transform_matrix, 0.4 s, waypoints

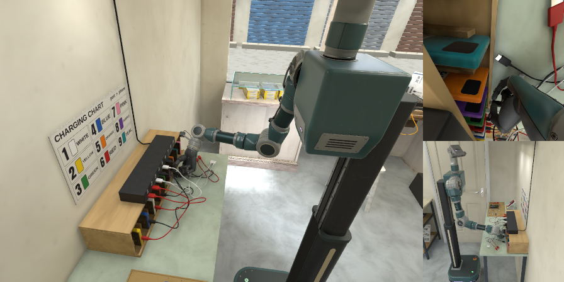R 526 -180 50, 53 84 -13, -19 -3 -98, 1, tips 15 36 106, 20 58 109, 6 45 62, -10 43 56, -22 42 51. Base. Camera 286 589 731, 8 -84 -54, -99 -12 3
matrix: 0.826 -0.192 0.530 0.526 -0.545 -0.032 0.838 -0.180 -0.144 -0.981 -0.131 0.050; gripper: 0.001; thumb: 0.015 0.036 0.106; index: 0.020 0.058 0.109; middle: 0.006 0.045 0.062; ring: -0.010 0.043 0.056; little: -0.022 0.042 0.051
base: 0.000 0.000 0.000

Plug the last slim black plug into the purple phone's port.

matrix: 0.835 -0.182 0.520 0.512 -0.551 -0.262 0.793 -0.187 -0.008 -0.948 -0.319 0.054; gripper: 0.000; thumb: 0.018 0.041 0.104; index: 0.019 0.052 0.105; ring: -0.011 0.043 0.055; little: -0.021 0.042 0.051
